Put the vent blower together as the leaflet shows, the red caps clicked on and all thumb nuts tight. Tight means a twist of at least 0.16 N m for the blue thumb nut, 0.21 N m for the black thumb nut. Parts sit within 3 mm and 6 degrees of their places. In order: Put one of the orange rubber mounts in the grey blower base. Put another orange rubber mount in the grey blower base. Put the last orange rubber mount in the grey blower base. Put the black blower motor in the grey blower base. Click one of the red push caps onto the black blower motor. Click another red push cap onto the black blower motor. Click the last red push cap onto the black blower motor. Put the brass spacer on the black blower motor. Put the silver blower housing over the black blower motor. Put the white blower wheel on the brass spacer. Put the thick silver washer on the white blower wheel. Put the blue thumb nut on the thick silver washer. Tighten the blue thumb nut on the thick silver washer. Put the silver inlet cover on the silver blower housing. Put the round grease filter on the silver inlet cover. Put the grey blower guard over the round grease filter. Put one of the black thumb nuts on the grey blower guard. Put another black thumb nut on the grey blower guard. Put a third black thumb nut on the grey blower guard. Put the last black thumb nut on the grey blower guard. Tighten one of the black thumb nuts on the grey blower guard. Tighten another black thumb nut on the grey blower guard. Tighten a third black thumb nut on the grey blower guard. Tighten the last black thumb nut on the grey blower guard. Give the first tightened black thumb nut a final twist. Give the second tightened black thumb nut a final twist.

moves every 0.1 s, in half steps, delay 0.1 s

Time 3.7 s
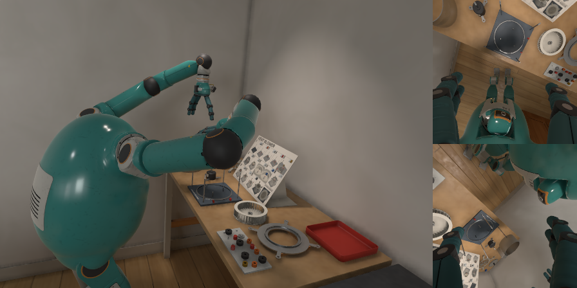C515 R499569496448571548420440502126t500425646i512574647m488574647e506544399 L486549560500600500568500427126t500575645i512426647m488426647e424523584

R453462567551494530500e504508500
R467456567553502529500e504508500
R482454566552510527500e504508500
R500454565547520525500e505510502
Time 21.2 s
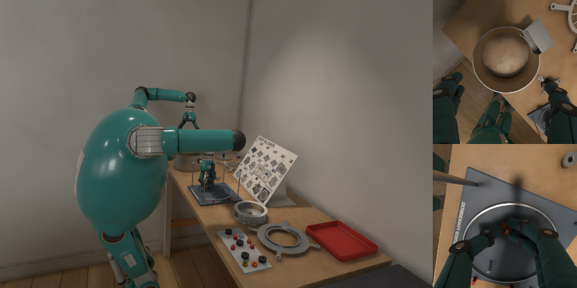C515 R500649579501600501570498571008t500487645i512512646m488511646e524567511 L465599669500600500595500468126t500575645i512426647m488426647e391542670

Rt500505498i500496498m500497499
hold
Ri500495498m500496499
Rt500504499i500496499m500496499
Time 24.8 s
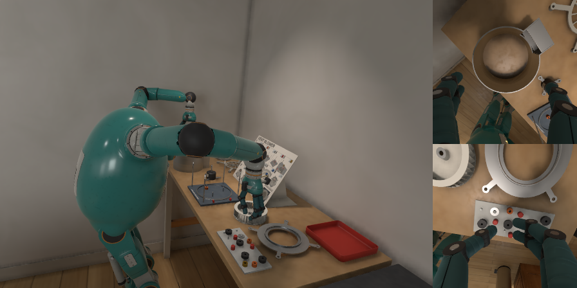C515 R541626465500600501549501413024t500479645i512520646m488520647e487545417 L465599668500600500595500468126t500575645i512426647m488426647e390542670

R511538391498552501500
R509542399500550500500
R505546419500542500500
R505546439500534500500
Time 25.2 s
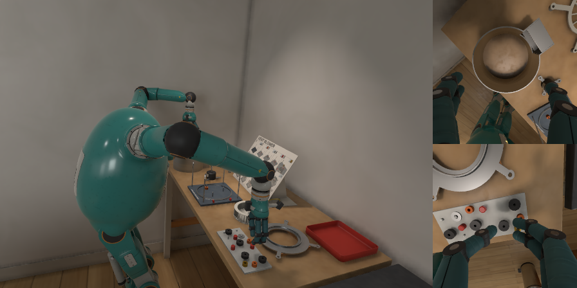C515 R542636442500600500514500401024t500479645i512520646m488520647e481544414 L465599668500600500595500468126t500575645i512426647m488426647e391542670

R502542465500522500500
R502534486
R500520496
R500506500499500498500
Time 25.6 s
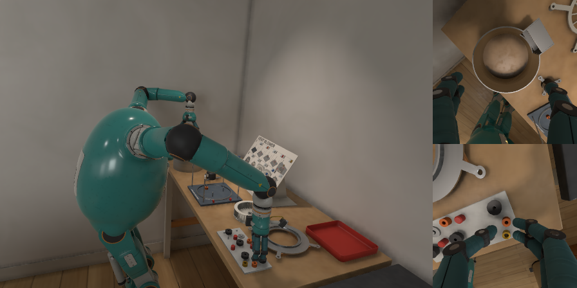C515 R543643438499600500504500400024t500479645i512520646m488520647e483546414 L465599669500600500595500468126t500575645i512426647m488426647e391542670

hold
hold
R498516501
R498532501
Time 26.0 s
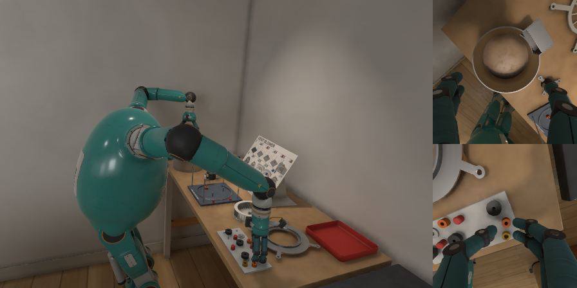C515 R542644438500600500504500400024t500479645i512520646m488520647e483546414 L465599669500600500595500468126t500575645i512426647m488426647e391542670

R500534500
R500528500
R500516500
hold
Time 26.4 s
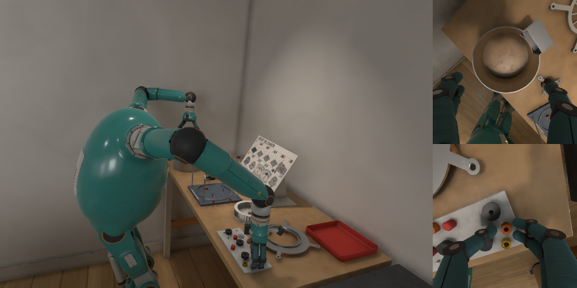C515 R542650438500600500504500400024t500479645i512520646m488520647e486548415 L465599668500600500595500468126t500575645i512426647m488426647e391542670

hold
Rt500504500i500497500m500496500
Rt500505500i500496500m500495500
Rt500505500m500495500
Rt500505500i500496500m500495500
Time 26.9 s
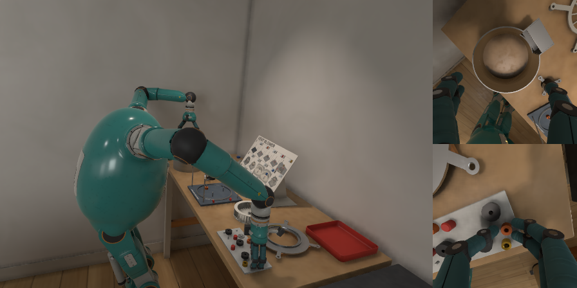C515 R542650438500600500504500400017t500483645i512517646m488517647e486548415 L465599669500600500595500468126t500575645i512426647m488426647e391542670

Rt500505500i500496500m500495500
Rt500505500i500496500m500495500
Rt500499500i500496501m500499500
Rt500503499i500499500m500497499
Rt500507497i500497498m500495498
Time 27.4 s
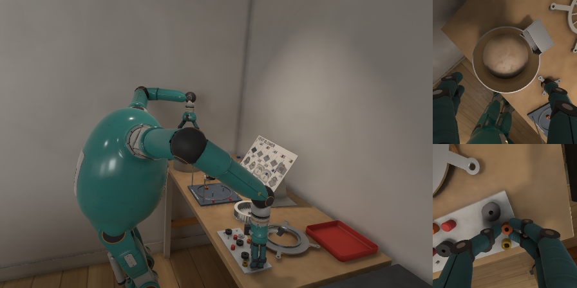C515 R542650438500600500504500400010t500486646i512514647m488513647e486548415 L465599669500600500595500468126t500575645i512426647m488426647e391542670

Rt500510496i500496497m500493497
Ri500495498
Ri500494498m500492497
Rt500508497
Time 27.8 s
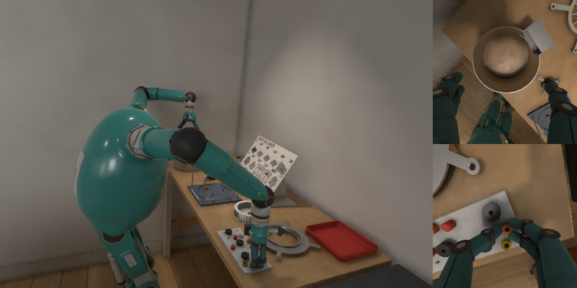C515 R542650438500600500504500400008t500488645i512514646m488512647e486548415 L465599669500600500595500468126t500575645i512426647m488426647e391542670

hold
hold
R499480503
R496460506500496500500
R488452524500476500500
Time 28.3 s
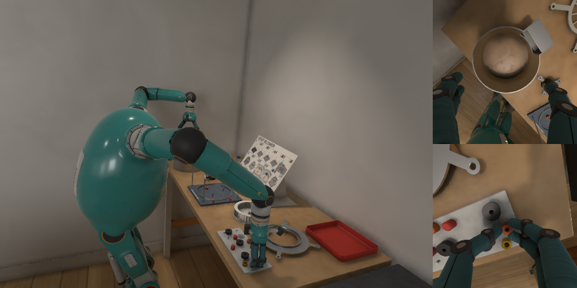C515 R542649438500600500504500400007t500488645i512513646m488512647e485547415 L465599668500600500595500468126t500575645i512426647m488426647e391542670

R479454547500452500500
R473458570500434500500
R467464589500426500500
R465472602500422500500
